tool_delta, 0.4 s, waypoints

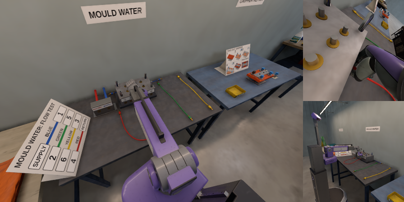R -85 738 699, -18 98 5, 90 14 42, 12, tips 13 36 121, 24 62 123, 6 63 123, -8 30 72, -18 28 68. Base. Camera 808, 0 75 67, 100 0 0

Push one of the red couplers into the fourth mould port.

R500498502500500500488t504507498i499495499m500493498r500500497l501501503
